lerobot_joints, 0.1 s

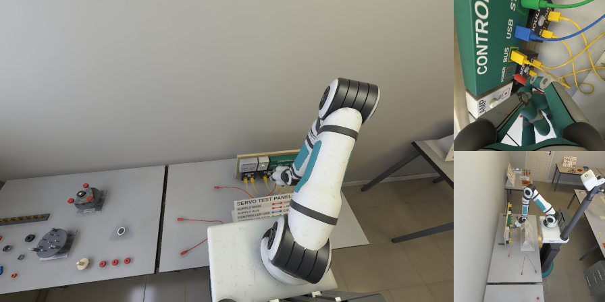R joints 31 50 133 -26 -33 -146, 463 -174 982, 52 -3 -85, -65 63 -42, 17, tips 0 32 88, 5 -5 143, -8 -8 126, -6 3 143, 18 4 103. Torso joints 937. Base. Camera 15 175 1875, 59 -9 -80, -14 -99 0
{"j1.pos": 31.4, "j2.pos": 49.6, "j3.pos": 132.6, "j4.pos": -26.3, "j5.pos": -33.2, "j6.pos": -145.7, "grip.pos": 11, "thumb_x.pos": 0.0, "thumb_y.pos": 32.4, "thumb_z.pos": 87.8, "index_x.pos": 4.8, "index_y.pos": -4.9, "index_z.pos": 142.8, "middle_x.pos": -7.6, "middle_y.pos": -7.9, "middle_z.pos": 125.8, "ring_x.pos": -6.0, "ring_y.pos": 2.7, "ring_z.pos": 142.7, "little_x.pos": 18.3, "little_y.pos": 3.8, "little_z.pos": 102.7, "t1.pos": 937.0, "forward.pos": 0.0, "left.pos": 0.0, "turn_left.pos": 0.0}

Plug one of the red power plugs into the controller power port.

{"j1.pos": 31.4, "j2.pos": 49.6, "j3.pos": 132.6, "j4.pos": -26.4, "j5.pos": -33.2, "j6.pos": -145.7, "grip.pos": 16, "thumb_x.pos": 0.0, "thumb_y.pos": 28.0, "thumb_z.pos": 99.9, "index_x.pos": -11.3, "index_y.pos": 5.0, "index_z.pos": 128.8, "middle_x.pos": -12.9, "middle_y.pos": -17.5, "middle_z.pos": 110.8, "ring_x.pos": 8.1, "ring_y.pos": -9.8, "ring_z.pos": 128.1, "little_x.pos": 19.9, "little_y.pos": 6.1, "little_z.pos": 92.9, "t1.pos": 937.0, "forward.pos": 0.0, "left.pos": 0.0, "turn_left.pos": 0.0}
